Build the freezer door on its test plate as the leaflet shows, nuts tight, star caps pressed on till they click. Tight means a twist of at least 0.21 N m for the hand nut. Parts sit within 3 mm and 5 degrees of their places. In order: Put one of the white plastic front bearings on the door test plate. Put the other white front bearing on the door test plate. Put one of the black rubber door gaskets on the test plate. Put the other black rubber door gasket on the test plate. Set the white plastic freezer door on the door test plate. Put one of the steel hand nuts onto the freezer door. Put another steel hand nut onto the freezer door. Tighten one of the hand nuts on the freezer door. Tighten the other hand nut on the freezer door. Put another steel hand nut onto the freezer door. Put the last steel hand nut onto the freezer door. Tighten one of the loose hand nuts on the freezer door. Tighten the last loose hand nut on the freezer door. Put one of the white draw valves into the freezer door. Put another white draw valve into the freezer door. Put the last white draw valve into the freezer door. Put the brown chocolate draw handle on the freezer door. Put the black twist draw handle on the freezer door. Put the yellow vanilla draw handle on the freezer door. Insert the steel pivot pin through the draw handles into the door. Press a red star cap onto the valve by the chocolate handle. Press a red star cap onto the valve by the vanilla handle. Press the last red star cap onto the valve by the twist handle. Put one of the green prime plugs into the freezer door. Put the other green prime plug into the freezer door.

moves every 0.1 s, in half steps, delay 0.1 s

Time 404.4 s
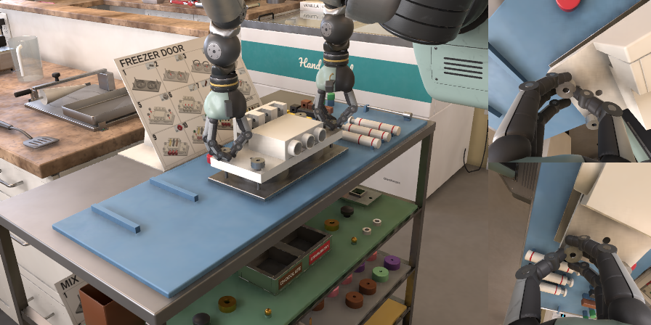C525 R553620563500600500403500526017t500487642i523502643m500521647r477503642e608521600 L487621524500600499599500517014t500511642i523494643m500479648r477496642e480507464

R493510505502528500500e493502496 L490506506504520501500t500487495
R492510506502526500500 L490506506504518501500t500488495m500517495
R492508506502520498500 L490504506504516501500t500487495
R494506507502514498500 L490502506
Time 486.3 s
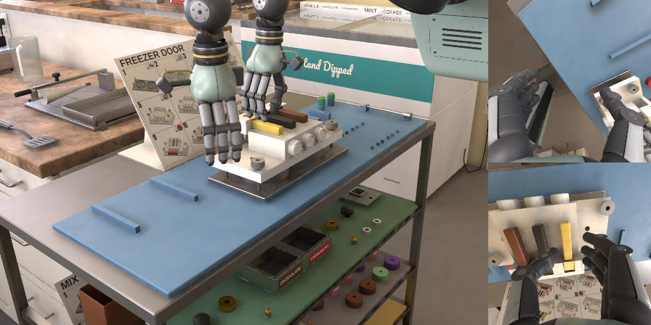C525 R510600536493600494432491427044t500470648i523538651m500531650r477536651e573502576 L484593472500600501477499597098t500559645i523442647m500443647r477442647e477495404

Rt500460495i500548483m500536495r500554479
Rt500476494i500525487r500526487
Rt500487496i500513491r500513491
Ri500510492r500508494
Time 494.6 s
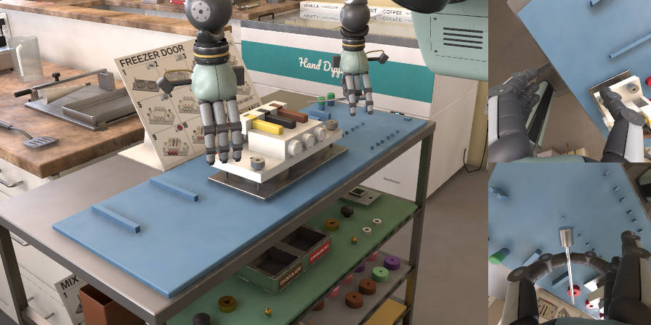C525 R567619603500600500528500404001t500488629i523584643m500507630r477579645e631512604 L485593472500600501477499597098t500559645i523442647m500443647r477442647e477495404

R413472460500438500500
R420474463500444500500
R435478469500454500500
R454482477500464502500
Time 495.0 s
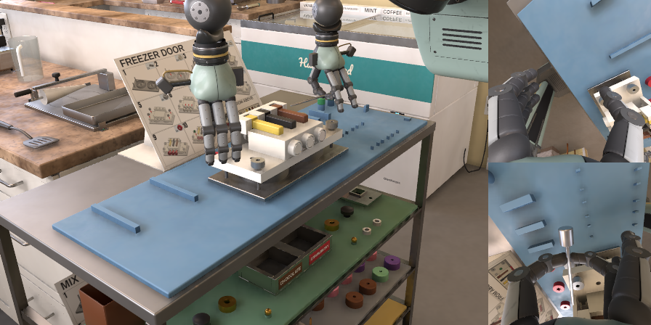C525 R549614595501600500565500424001t500488629i523584643m500507630r477579645e614508601 L484593472500600501477499597098t500559645i523442647m500443647r477442647e477495404

R471488485500476502500
R483492492500486502500
R493494496500492500500
R498496498500496500500
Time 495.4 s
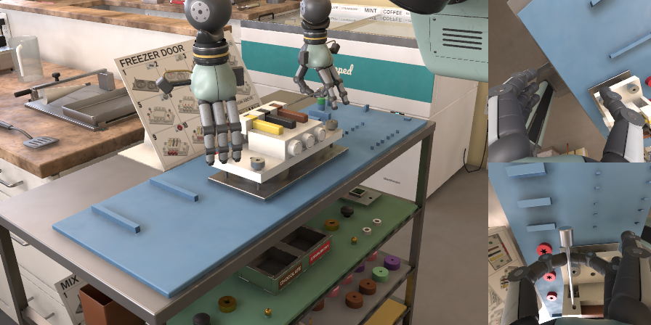C525 R543613593500600500575500433001t500488629i523584643m500507630r477579645e609507600 L485593472500600501477499597098t500559645i523442647m500443647r477442647e477495404

hold
hold
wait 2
R504500501
hold
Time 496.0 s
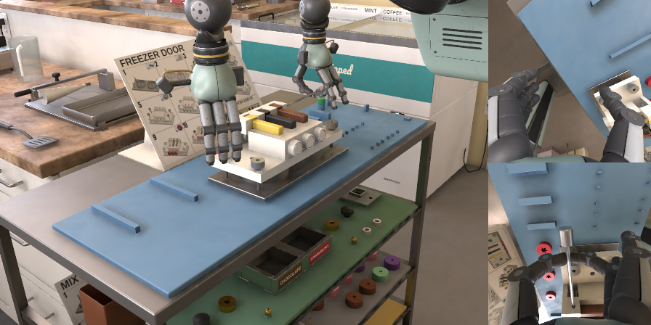C525 R543613593500600500575500434001t500488629i523584643m500507630r477579645e609507600 L485593472500600501477499597098t500559645i523442647m500443647r477442647e477495404

hold
R504498499
hold
hold
R497496493497500503500
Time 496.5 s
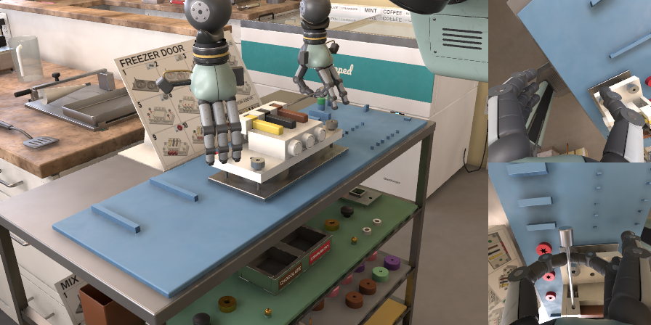C525 R544613593500600500575500434001t500488629i523584643m500507630r477579645e610507600 L485593472500600501477499597098t500559645i523442647m500443647r477442647e477495404

R493494486492500506500
R489496483
R487498483
R489498483
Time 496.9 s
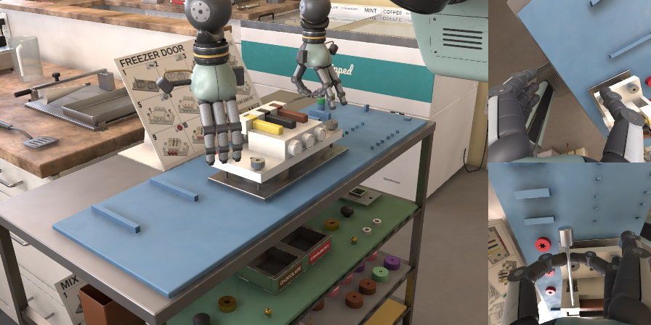C525 R541612590497600497575500434000t500489628i523584643m500505630r477579645e609507600 L485593472500600501477499597098t500559645i523442647m500443647r477442647e477495404

R491498486t500505498i500499500m500493496r500499500
R492496488
R496496491t500505497i500498501
Ri500497501
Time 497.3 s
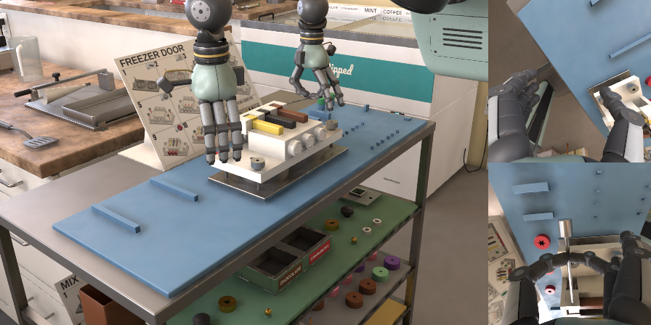C525 R540612589497600496575500434000t500489629i523583643m500506631r477577645e608508600 L485593473500600501477499597098t500559645i523442647m500443647r477442647e477495404

hold
hold
R495498493502496500500i500498501
R492498490504496499500
R489498485e476494490
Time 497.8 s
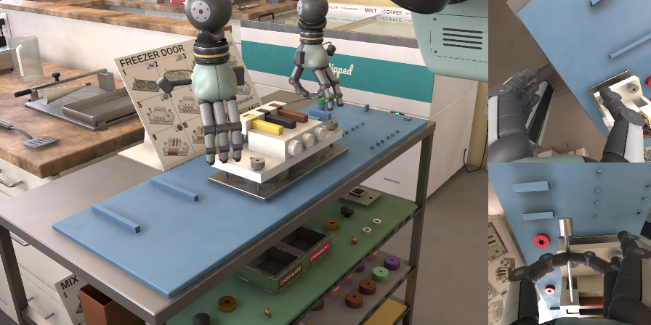C525 R540612589498600497576500435000t500489629i523579645m500506631r477577645e607507599 L485593473500600501477499597098t500559645i523442647m500443647r477442647e477495404

R487498483
R487498483500498500500
R489498485
hold
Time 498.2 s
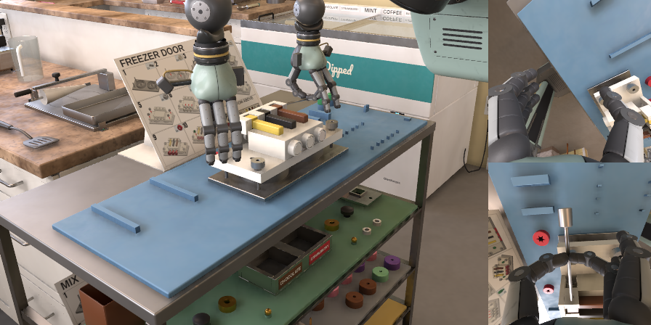C525 R538613586498600498576500435000t500489629i523578645m500506631r477577645e605507598 L485593472500600501477499597098t500559645i523442647m500443647r477442647e477495404

R497496493
hold
hold
R489492485497500503500
R479488475494498507500
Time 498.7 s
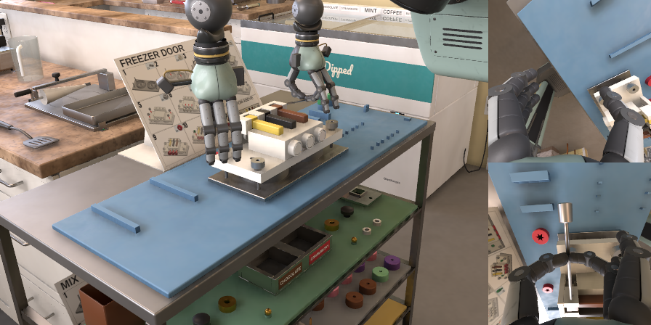C525 R537613586498600498576500435000t500489629i523578645m500506631r477577645e604507598 L485593473500600501477499597098t500559645i523442647m500443647r477442647e477495404

R475492468
R472496463
R470498460m500491494
R470496462
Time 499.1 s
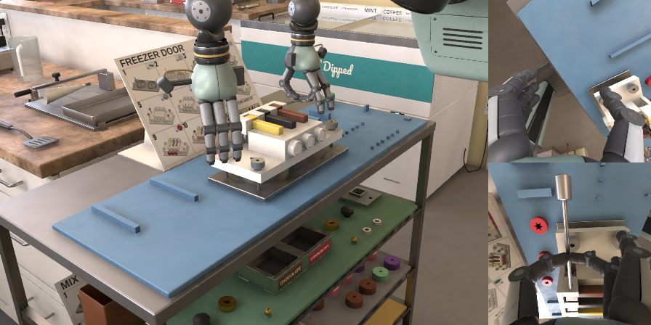C525 R531612579496600496577501436000t500489629i523578645m500506631r477577645e599508596 L485593473500600501477499597098t500559645i523442647m500443647r477442647e477495404

R473496465
R478496470
R484496478
R489496483
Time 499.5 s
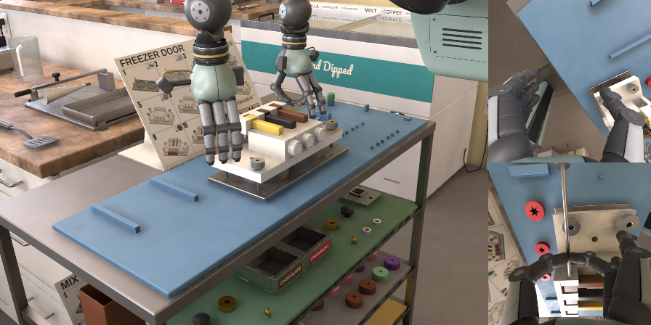C525 R527612574496600496577500436000t500489629i523578645m500506631r477577645e595508594 L485593472500600501477499597098t500559645i523442647m500443647r477442647e477495404

R494498490
Rm500493496
Rt500504498
hold
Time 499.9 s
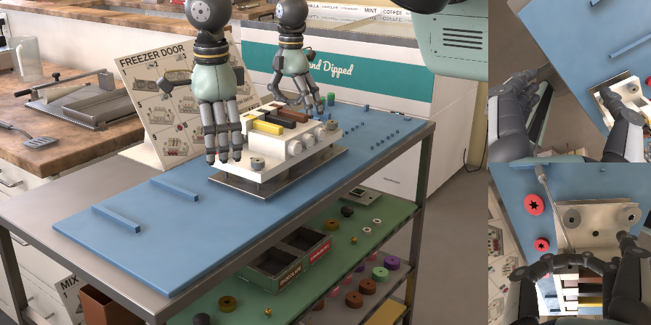C525 R525611572496600495577500437000t500491628i523578645m500503629r477578645e593508593 L485593472500600501477499597098t500559645i523442647m500443647r477442647e477495404

R503500497
R504498499t500504498m500494497
R506496501
R505492505
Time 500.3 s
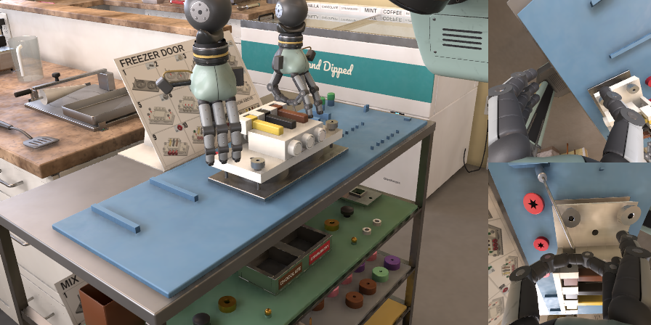C525 R525611572496600495577500436000t500491628i523578645m500503629r477578645e593508593 L484593472500600501477499597098t500559645i523442647m500443647r477442647e477495404

R506490508
R506488508
R507488506m500494497
R505488505t500504498
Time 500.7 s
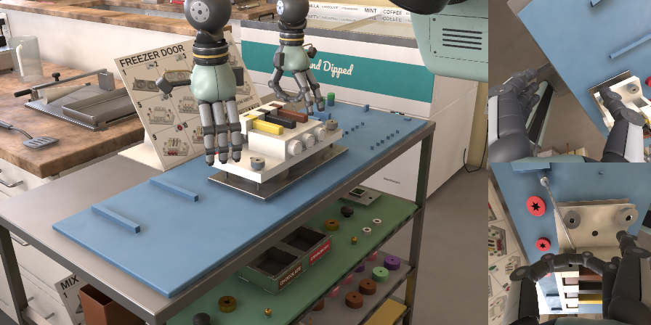C525 R526609574495600496577501436000t500491628i523578645m500503630r477578645e595507594 L484593472500600501477499597098t500559645i523442647m500443647r477442647e477495404

R506488508
R506488510m500493496
R506486510
R508484510t500501499i500506497m500498498r500506497
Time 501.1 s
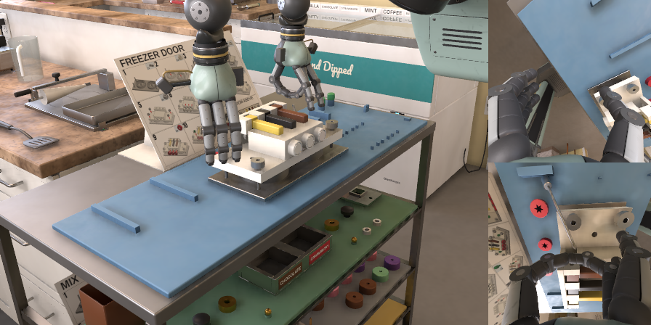C525 R526606575495600496577501436000t500491628i523578645m500503630r477578645e596505595 L484593472500600501477499597098t500559645i523442647m500443647r477442647e477495404

R511480513t500495501i500514492m500507500r500517491e508484502
R516476520t500491502i500518489m500512501r500520488
R519472523t500491502i500516489m500512501r500516489
R519472523t500494500i500512491r500511492
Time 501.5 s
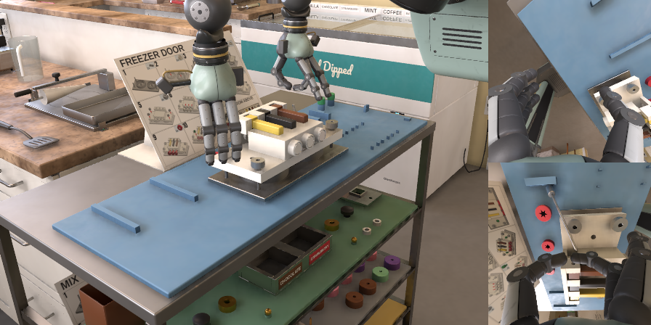C525 R529601579495600496577501436011t500484630i523595635m500513631r477596634e600502596 L484593472500600501477499597098t500559645i523442647m500443647r477442647e477495404

R516476520
R513484513
R508488508
Ri500501499
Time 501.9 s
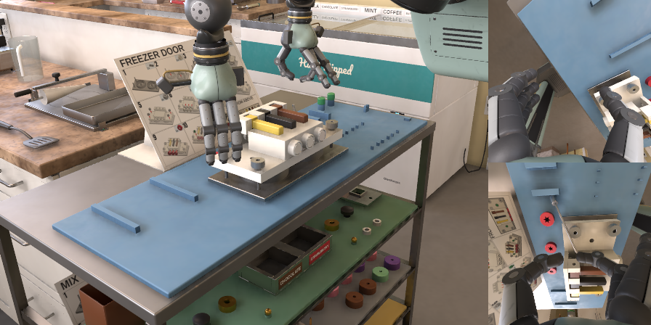C525 R531598583495600496577501436018t500482629i523602630m500517631r477602629e604500597 L485593472500600501477499597098t500559645i523442647m500443647r477442647e477495404

R502498500
hold
hold
R506512518488492506500
R512526540475482513500
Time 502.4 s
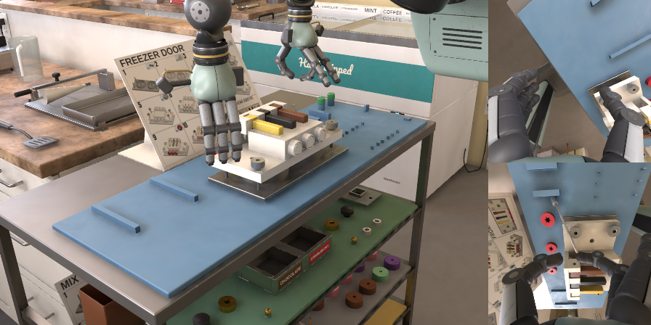C525 R531598583495600494578500437018t500481629i523602629m500517631r477602629e604500597 L484593472500600501477499597098t500559645i523442647m500443647r477442647e477495404

R519538560463474518500
R521546568456470521500
R519548570456470523500
R516546565458470523500
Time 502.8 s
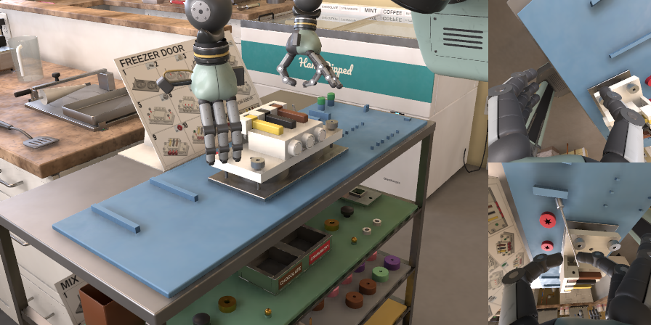C525 R535608597485591460590496457018t500481629i523602629m500517631r477602629e612511601 L485593473500600501477499597098t500559645i523442647m500443647r477442647e477495404

R514552548461472520500
R508558528467476519500
R501552504478482516500
R498546483488490508500
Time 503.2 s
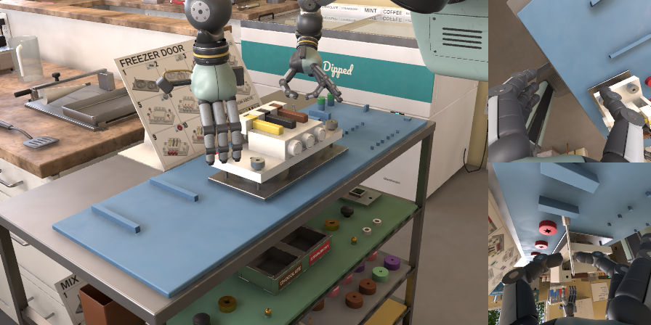C525 R536619605484577438596499473018t500481629i523602629m500517631r477602629e600522597 L484593472500600501477499597098t500559645i523442647m500443647r477442647e477495404

R496536474
R497526477
R500516484
R503510488
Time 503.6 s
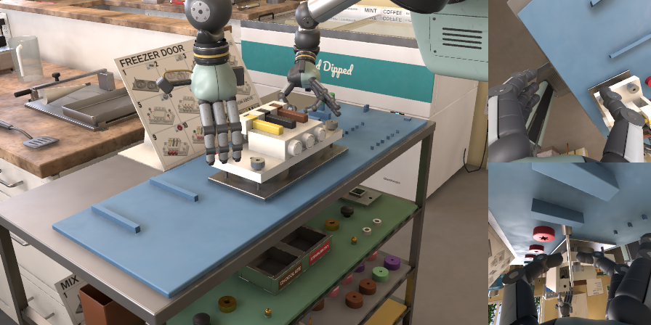C525 R535627600484574435597500476018t500481629i523602629m500517631r477602629e595530593 L485593472500600501477499597098t500559645i523442647m500443647r477442647e477495404

R501504494
R503502497
hold
hold
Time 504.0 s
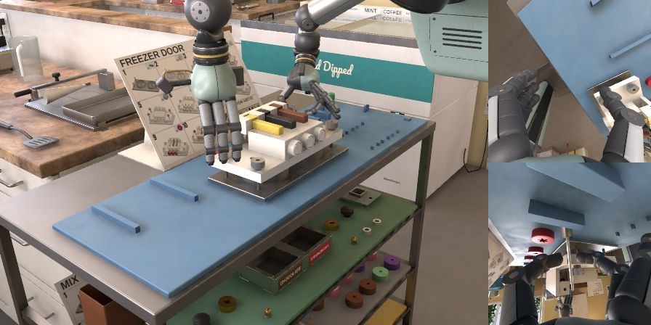C525 R535628599484574435597500476018t500481629i523602629m500517631r477602629e595531593 L485593472500600501477499597098t500559645i523442647m500443647r477442647e477495404

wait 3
R503496497
hold
hold
R502508490
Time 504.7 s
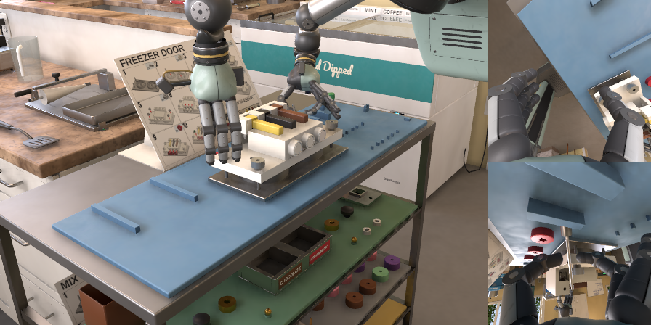C525 R535627599484574435597500476018t500481629i523602629m500517631r477602629e595531593 L485593472500600501477499597098t500559645i523442647m500443647r477442647e477495404

R500518482
R499520479500498502500
R498514483
R501512488502500500500
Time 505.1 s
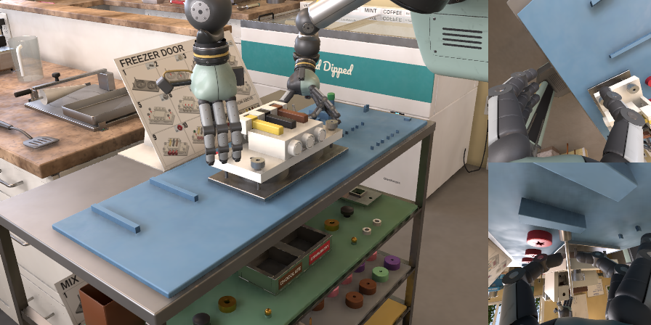C525 R534631596484574435597500477018t500481629i523602629m500517631r477602629e595533593 L485593472500600501477499597098t500559645i523442647m500443647r477442647e477495404

R502508492
R501502494
hold
hold
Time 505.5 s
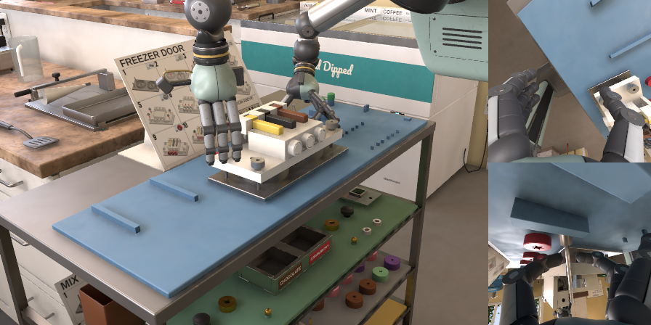C525 R534633594484574435597501477018t500481629i523602629m500517631r477602629e596534593 L485593472500600501477499597098t500559645i523442647m500443647r477442647e477495404

Rt500502500m500498500
Rt500505500m500494500
Rt500505500
Rt500504500m500494499
Rt500504500m500494499
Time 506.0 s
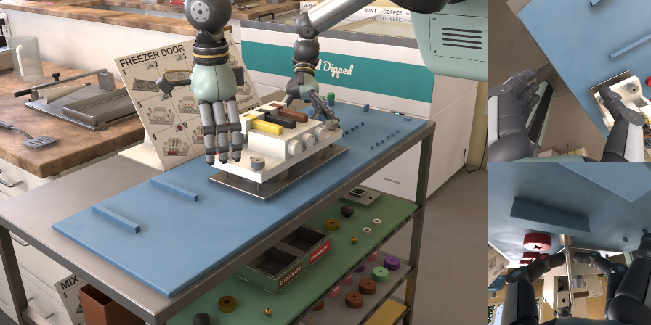C525 R534633594484574435597501477008t500486629i523602629m500512631r477602629e596534593 L485593472500600501477499597098t500559645i523442647m500443647r477442647e477495404

Rm500495500
Rt500501500m500495500
Rt500500499m500499499
Rt500502498i500498502m500497497r500498502
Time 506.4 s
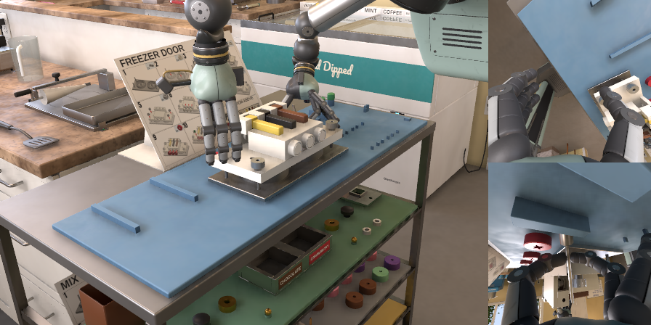C525 R534633595484574435597501477003t500487629i523602629m500507631r477602629e596534593 L485593472500600501477499597098t500559645i523442647m500443647r477442647e477495404

Rt500504497i500494505m500494496r500494505
Rm500494496
Rt500505498i500494505m500493497r500494505
Ri500494505r500494505
Ri500493505r500493505
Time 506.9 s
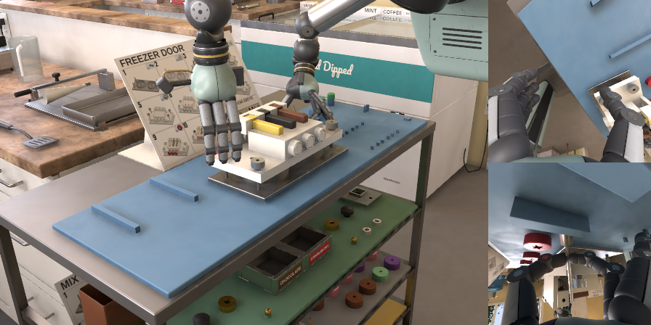C525 R534633594484574435597501477000t500488628i523596635m500506630r477596635e596534593 L485593472500600501477499597098t500559645i523442647m500443647r477442647e477495404

Rt500505498i500493505r500493505
R504496499i500494504m500493496
R503486497i500494504r500495503
R503476497
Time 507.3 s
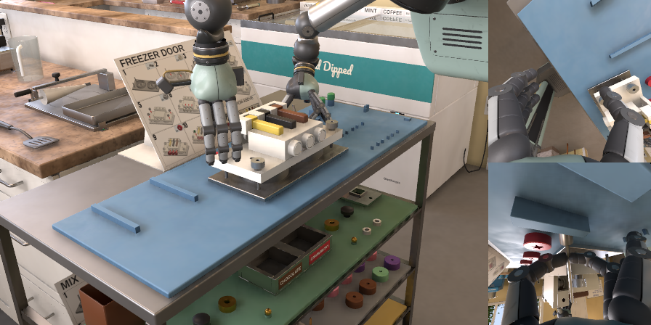C525 R534632594484574435597501477000t500489629i523588640m500506630r477589640e596533593 L485593472500600501477499597098t500559645i523442647m500443647r477442647e477495404

R502470498
R502466498502502498500i500499500r500497501
R508464500510508494500
R514462501516512491500t500505497r500497502
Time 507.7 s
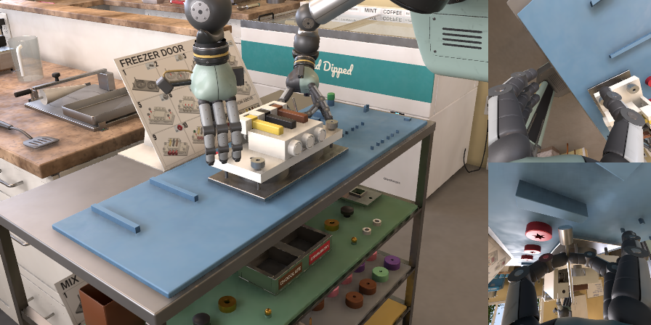C525 R534626594484576437597500475000t500489629i523584643m500506630r477584642e601527597 L485593472500600501477499597098t500559645i523442647m500443647r477442647e477495404

R522460501523516487500i500497501m500492496r500495502
R524460501528520486500
R522462503530522486500i500495502r500498501
R520466502530520484500i500496502m500492495r500498501
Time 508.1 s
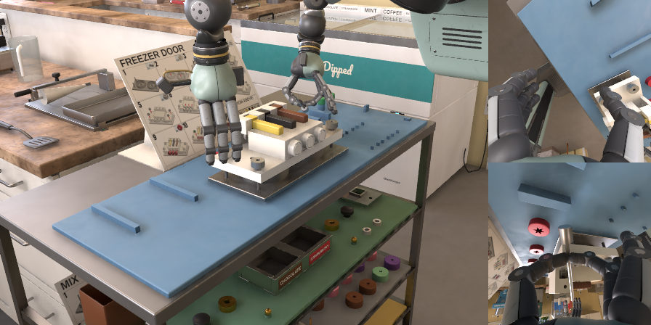C525 R538618596484588454592497462000t500489629i523582643m500506631r477579645e614518602 L485593472500600501477499597098t500559645i523442647m500443647r477442647e477495404

R519472498530520484500
R518478494530520484500
R516484491528520484500
R513490489528520484500
